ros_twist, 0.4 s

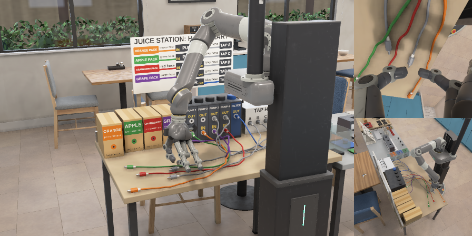R 236 346 871, -8 10 -99, -95 -31 4, 22, tips 0 -24 158, 30 125 157, 0 21 160, -30 124 157. Base. Camera -1181 764 1508, 92 -28 -29, -30 -96 -2

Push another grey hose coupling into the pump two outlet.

twist: {linear: {x: 0.001, y: -0.005, z: -0.036}, angular: {x: 0.00, y: 0.00, z: 0.00}}
gripper: {position: 0.022}
thumb: {thumb_x: 0.000, thumb_y: 0.000, thumb_z: 0.000}
index: {index_x: 0.000, index_y: 0.000, index_z: 0.000}
middle: {middle_x: 0.000, middle_y: 0.000, middle_z: 0.000}
ring: {ring_x: 0.000, ring_y: 0.000, ring_z: 0.000}
cmd_vel: {linear: {x: 0.000, y: 0.000}, angular: {z: 0.000}}
